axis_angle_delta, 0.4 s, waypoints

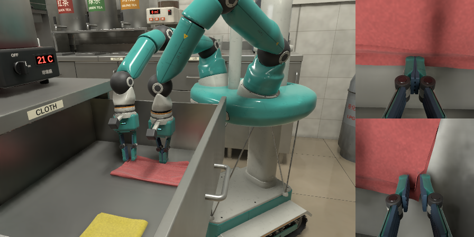R 593 122 630, 5 20 -98, 83 -56 -7, 15. L 500 182 623, 0 0 -100, 70 -71 0, 0. Camera 781 811 990, -45 -83 -32, -88 48 -3

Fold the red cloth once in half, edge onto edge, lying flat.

right position: 0.0 0.0 -0.1; gripper: 0.1
left position: 0.0 0.0 -0.1; rotation: 0.36 -0.03 -0.93 0.1; gripper: 0.0
